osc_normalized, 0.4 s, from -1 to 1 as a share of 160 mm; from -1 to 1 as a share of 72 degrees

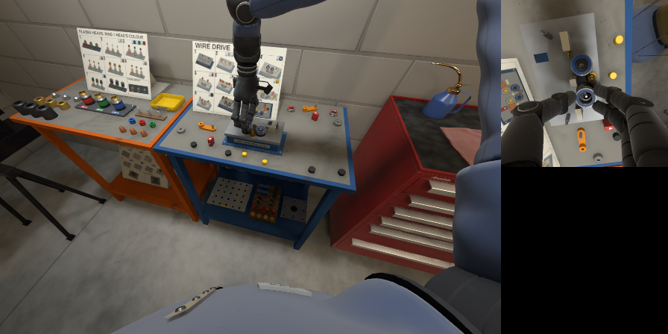R 709 -37 107, -1 2 -100, -86 52 2, 28, tips 0 -25 176, 15 24 177, -15 25 177. Base. Camera 133 -9 535, 63 -4 -77, -7 -100 0

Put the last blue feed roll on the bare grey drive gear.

[-0.002, 0.002, -0.039, 0.000, 0.000, 0.000, 0.83, 0.000, 0.000, 0.000, 0.000, 0.000, 0.000, 0.000, 0.000, 0.000, 0.000, 0.000, 0.000]
